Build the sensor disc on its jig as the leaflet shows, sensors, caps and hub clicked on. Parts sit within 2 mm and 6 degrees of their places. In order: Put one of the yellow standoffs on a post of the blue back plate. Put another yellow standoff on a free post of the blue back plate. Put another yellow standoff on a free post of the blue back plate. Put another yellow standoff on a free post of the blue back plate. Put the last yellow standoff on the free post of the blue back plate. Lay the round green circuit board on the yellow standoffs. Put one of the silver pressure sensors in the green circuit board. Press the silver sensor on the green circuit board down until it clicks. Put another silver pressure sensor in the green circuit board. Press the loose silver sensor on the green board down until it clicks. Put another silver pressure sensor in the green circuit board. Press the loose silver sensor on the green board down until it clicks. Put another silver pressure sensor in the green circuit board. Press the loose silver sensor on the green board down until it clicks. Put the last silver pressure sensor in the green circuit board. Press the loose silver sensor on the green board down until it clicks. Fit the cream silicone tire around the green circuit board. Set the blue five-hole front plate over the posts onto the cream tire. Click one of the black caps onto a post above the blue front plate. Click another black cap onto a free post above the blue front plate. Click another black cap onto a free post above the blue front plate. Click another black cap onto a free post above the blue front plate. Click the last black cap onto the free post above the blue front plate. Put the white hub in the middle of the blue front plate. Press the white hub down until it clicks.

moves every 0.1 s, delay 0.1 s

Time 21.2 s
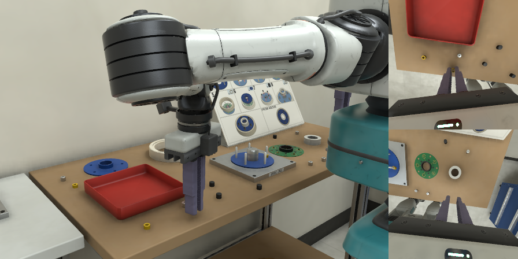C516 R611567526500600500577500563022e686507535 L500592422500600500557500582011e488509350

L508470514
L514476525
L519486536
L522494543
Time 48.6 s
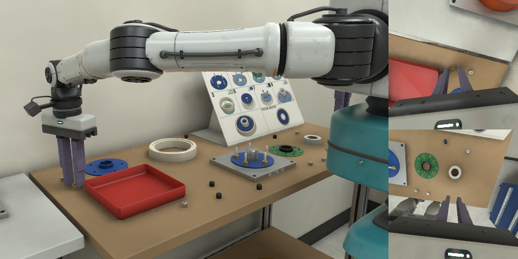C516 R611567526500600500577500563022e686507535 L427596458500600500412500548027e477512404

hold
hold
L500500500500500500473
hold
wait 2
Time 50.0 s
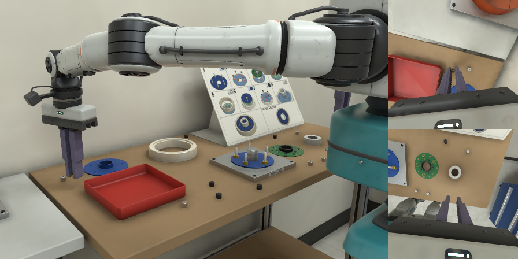C516 R611567526500600500577500563022e686507535 L428588459500600500412500548012e476509403

L531478513
L541488517e500487493
L546496519
L548499520
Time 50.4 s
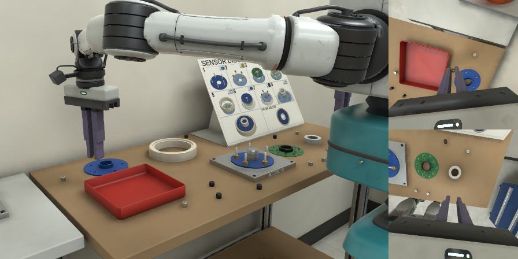C516 R611567526500600500577500563022e686507535 L443580465499600500412499548012e476503398

L549500521
L549500521
L548500521
L548500521
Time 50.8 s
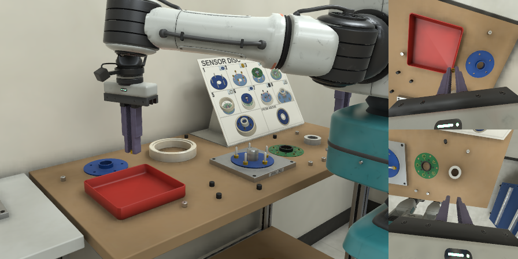C516 R611567526500600500577500563022e686507535 L464580473499600500412500548012e477501400

L549501521e503495517
L548501520e505493522
L548500520
L548500520500501500500
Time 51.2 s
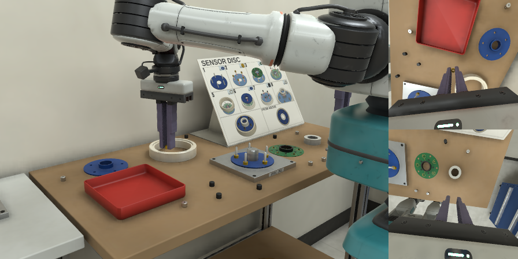C516 R611567526500600500577500563022e686507535 L485580482500600500412500547012e478499408

L548499521
L548500520
L549501520
L548501521
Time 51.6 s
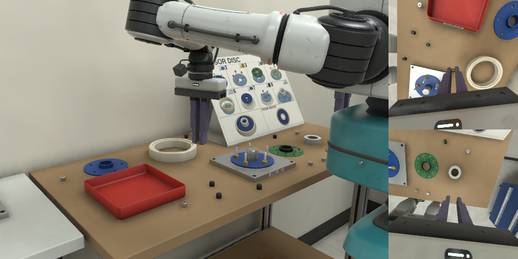C516 R611567526500600500577500563022e686508535 L506580491499600500412499548012e482498420

L548500521
L548500520
L547501520e522497532
L541503517
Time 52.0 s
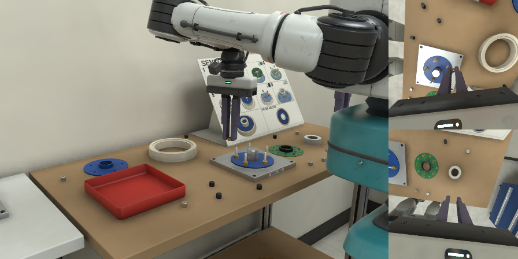C516 R611567526500600500577500563022e686508535 L527580500499600499412500548012e490498435

L532504514
L520504508
L509503504
hold
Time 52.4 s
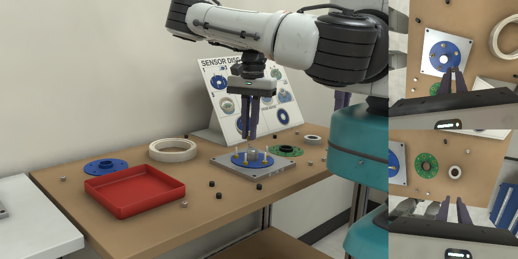C516 R611567526500600500577500563022e686507535 L539582505499600500412500548012e498498444

L500501500
hold
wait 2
L500502500
L500504500
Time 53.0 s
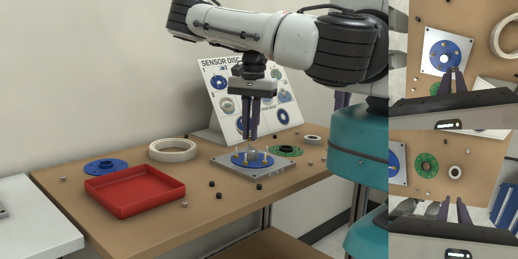C516 R611567526500600500577500563022e686507535 L540582505500600500412500548012e498498445

L500507500
L499509500
L499511500
L500513500
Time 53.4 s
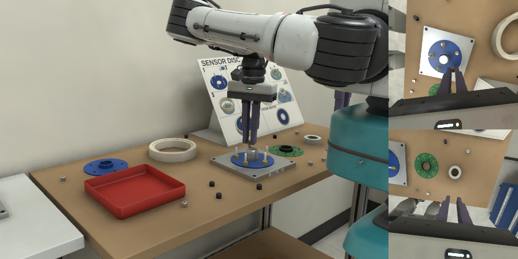C516 R611567526500600500577500563022e686507535 L540585505500600500412500548012e498500445

L500515500
L500515500
L500510500
L500506500
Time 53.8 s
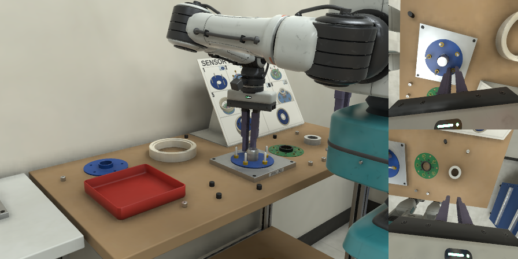C516 R611567526500600500577500563022e686507535 L540592505500600500412500548012e498503446

hold
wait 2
L500501500500500500510
hold
hold
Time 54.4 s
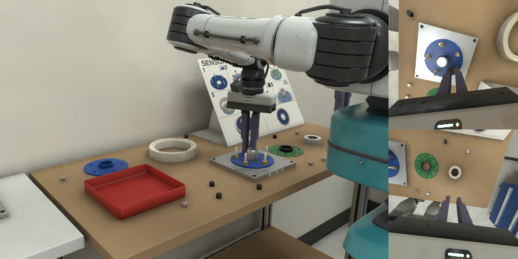C516 R611567526500600500577500563022e686507535 L540592505500600500412500548012e498504446

hold
hold
hold
R502500506500501500500 L500494500
R504500513500503500500 L500486500
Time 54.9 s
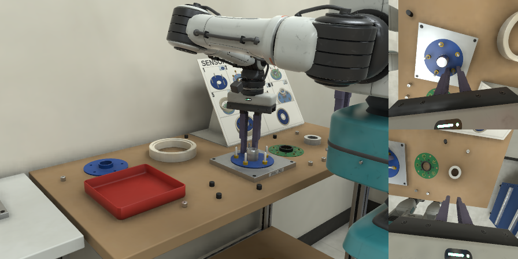C516 R611567526500600500577500563022e686507535 L540593505500600500412500548022e498504446

R506500523500505500500 L500477500
R508500533500506500500 L502471501500500500527
R511500540500508500500 L509474506
R512500544501509500500 L520481512
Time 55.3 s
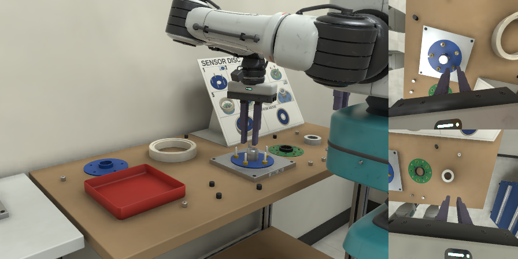C516 R614567536500600499581500558022e689508533 L540583505500600500412499548022e498499445

R512500546501509500500 L531490517
R512500545501509500500 L538495522
R512500542501508500500 L541499524
R510500537501507500500 L542502524
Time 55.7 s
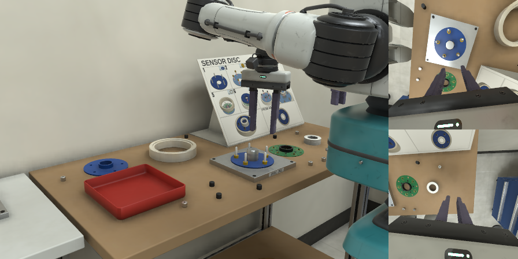C516 R619567555500600499588500547022e690509532 L552578512499600500412500548049e508498453

R507500527501505500500 L538508522
R504500516501503500500 L531513519
R502500507 L520514512
L509513506
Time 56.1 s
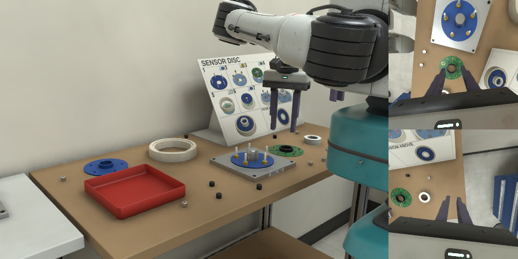C516 R623567567500600500592501539022e689509533 L568581521499600499412500548049e524502463

L502507502
hold
R500500500 L500500500
R500500500500501500500
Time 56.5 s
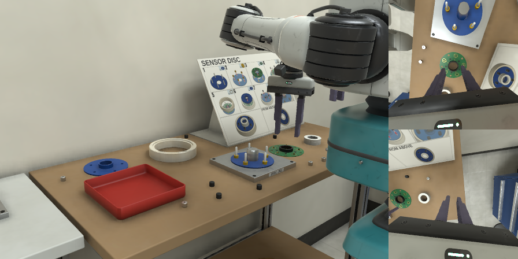C516 R623567568500600500592500539022e689509533 L571584523500600500412500548049e526504464

hold
hold
L500509500
L500518500
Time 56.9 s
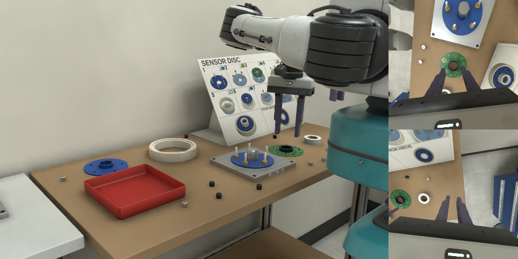C516 R623567568500600500592500538022e689509533 L571584523500600500412500548049e526504464

L500522500
L501522501
L500518500
L500512500
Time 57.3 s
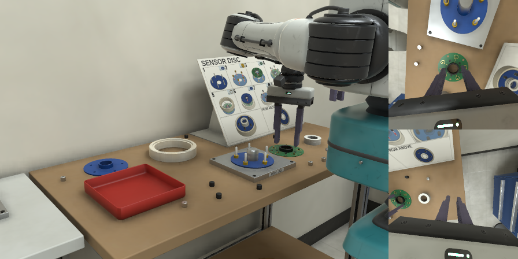C516 R623567568500600500592500539022e689509533 L571592523500600500412500548049e527509465

L500505500
hold
hold
L500500500500500500460
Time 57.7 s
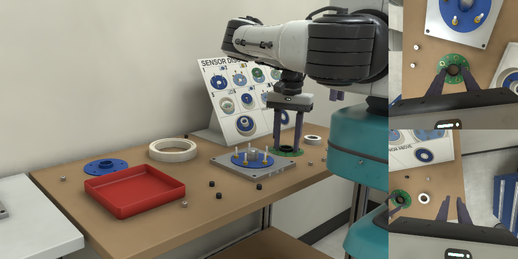C516 R623567568500600500592500539022e689509533 L571596523500600500412500548049e527510465

L500500500500500500460
L500500500500500500460
hold
L500500500500500500490
L500500500500500500490
L500496500500500500490
L500489500
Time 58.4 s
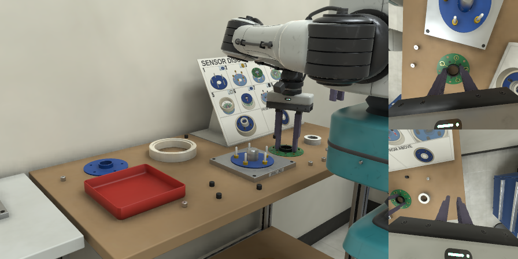C516 R623567568500600500592500539022e689509533 L571596523500600500412500548041e527510465

L499479499
L498469498
L491467491499503500500
L480473481499506499500e473479486
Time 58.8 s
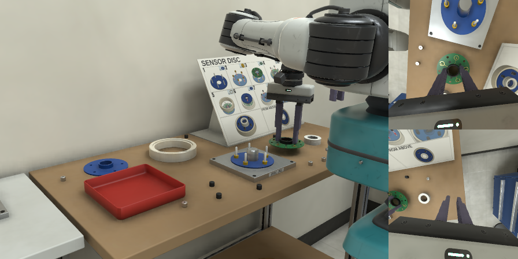C516 R623567568500600500592500539022e689509533 L570588522499600500412499548041e526505464

L470483472500508499500
L464493465499510500500
L462498462499511500500
L461501462499511500500
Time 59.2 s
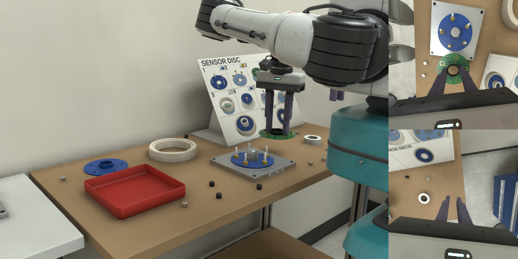C516 R623567568500600500592500539022e689509533 L561580513500600501418500557041e510498455

L463502465499510500500
L469504470499509500500
L478505479499507501500
L488505489
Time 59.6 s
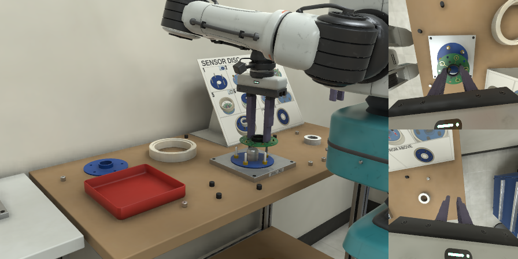C516 R623567568500600500592500539022e689509533 L545580498501600501427500569041e495497441

L495504496499501500500
hold
hold
hold
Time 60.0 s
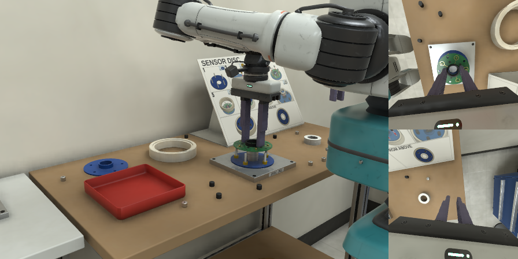C516 R623567568500600500592500539022e689509533 L540582494500600500431500572041e492498438

L500502499
L500504499
L500506500
L500509500
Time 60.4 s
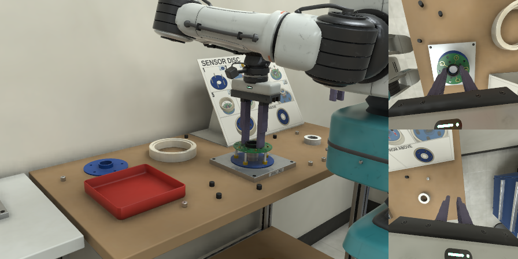C516 R623567568500600500592500539022e689509533 L540583493500600500431500572041e492498438

L500514500
L500517500
L500513500
L500507500
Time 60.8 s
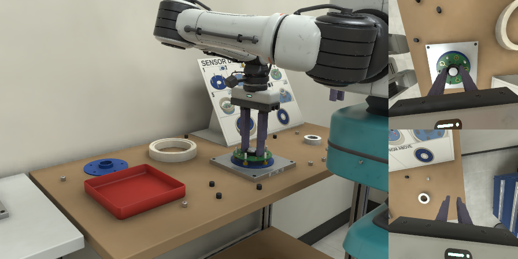C516 R623567568500600500592500539022e689509533 L540589493500600500431500572041e492501439

L500503500
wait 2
L500501500500500500510
L500501500500500500507
hold
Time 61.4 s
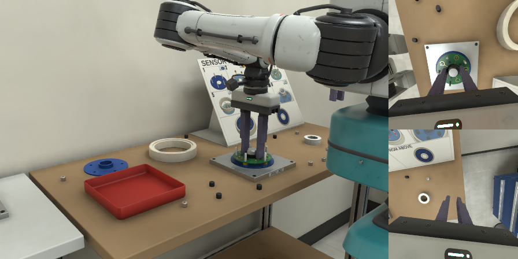C516 R623567568500600500592500539022e689509533 L540590493500600500431500572041e492502439

hold
hold
hold
L500496500
